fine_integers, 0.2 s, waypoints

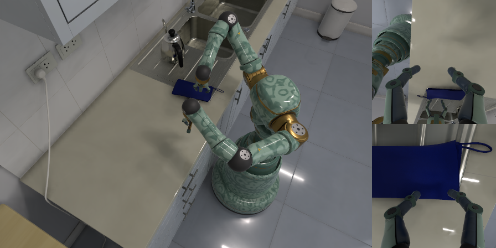R 295 -237 904, -9 -24 -97, -85 52 -5, 38, tips 0 -25 97, 0 24 96. L 410 -20 959, -11 -15 -98, 83 -55 -1, 38, tips 0 25 96, 0 -24 97. Camera 602 538 1869, -15 -53 -84, -96 28 0
29501,-23705,90365,14321,-25622,2417,3771,0,-2460,9657,0,2401,9646,40964,-2007,95903,26829,14426,-2588,3771,0,2467,9610,0,-2394,9687

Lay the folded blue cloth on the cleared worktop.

29698,-22557,89964,13862,-25594,1902,3795,0,-2461,9660,0,2424,9649,41145,-2849,95768,26704,14477,-2742,3773,0,2468,9606,0,-2476,9618
